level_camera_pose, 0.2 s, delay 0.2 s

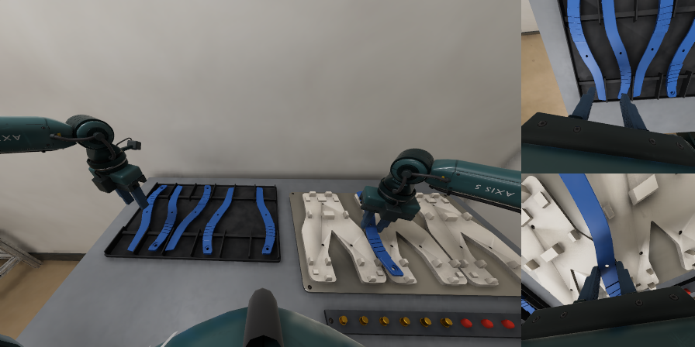R 316 422 296, -1 100 0, 94 1 -33, 29. L -348 362 332, 1 100 0, 95 -1 -32, 45. Base. Camera 1363, 0 62 79, 100 0 0
R579606324499600500594501467029 L413591333501600500595499468045 B500500500

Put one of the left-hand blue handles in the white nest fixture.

R591605321500600500594500467012 L411591333500600500593500464045
